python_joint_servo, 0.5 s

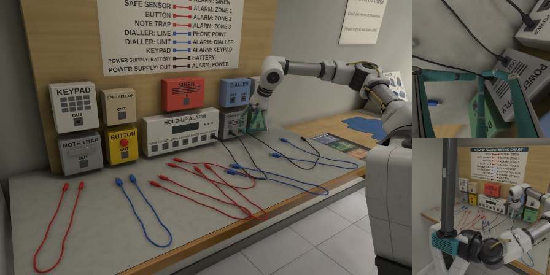R joints 128 45 -105 92 -90 80 -126, 693 -198 49, 34 -5 -94, 93 -13 34, 10, tips 0 -19 167, 7 4 199, -7 4 199. Torso joints 178. Base. Camera -26 717 495, 67 -63 -39, -67 -74 5
arm.servo_j([2.230, 0.791, -1.841, 1.610, -1.565, 1.388, -2.196])
arm.gripper.move(0.010)
arm.move_thumb(0.000, -0.019, 0.167)
arm.move_index(0.007, 0.004, 0.199)
arm.move_middle(-0.007, 0.004, 0.199)
torso.move(0.178)
base.move(0.000, 0.000, 0.000)

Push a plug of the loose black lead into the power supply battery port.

arm.servo_j([2.213, 0.759, -1.834, 1.525, -1.558, 1.384, -2.249])
arm.gripper.move(0.012)
arm.move_index(-0.009, 0.002, 0.193)
arm.move_middle(0.009, 0.002, 0.192)
